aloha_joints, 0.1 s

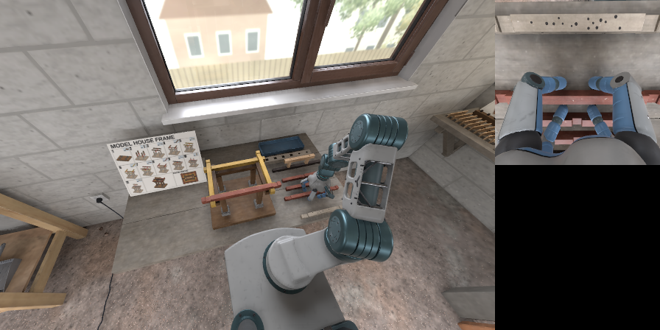R joints 88 -62 43 120 0 18 -70, 356 -312 21, 0 0 -100, 72 69 0, 60, tips 0 -40 157, 40 0 157, 0 40 157, -40 0 157. Torso joints 583. Base. Head -14 52. Camera 13 144 829, 60 -15 -78, -25 -97 0
[1.541, -1.078, 0.743, 2.088, 0.002, 0.312, -1.230, 0.38, 0.000, -0.040, 0.157, 0.040, 0.000, 0.157, 0.000, 0.040, 0.157, -0.040, 0.000, 0.157, 0.583, 0.000, 0.000, 0.000, -0.251, 0.902]

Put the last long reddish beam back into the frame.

[1.541, -1.078, 0.743, 2.088, 0.003, 0.312, -1.230, 0.32, 0.000, -0.036, 0.157, 0.036, 0.000, 0.157, 0.000, 0.036, 0.157, -0.036, 0.000, 0.157, 0.583, 0.000, 0.000, 0.000, -0.253, 0.901]
